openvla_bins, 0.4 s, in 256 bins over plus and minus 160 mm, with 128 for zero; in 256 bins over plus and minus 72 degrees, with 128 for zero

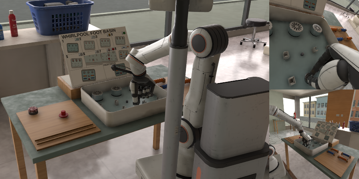R 12 79 1548, -7 96 27, 29 -24 93, 0, tips 22 52 176, 24 76 178, 9 64 89, -15 61 79, -31 60 72. Base. Camera 754, 2 -91 -42

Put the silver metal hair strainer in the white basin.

126 132 125 147 131 123 0 128 128 128 128 128 128 128 128 128 128 128 128 128 128 128 128 128 128
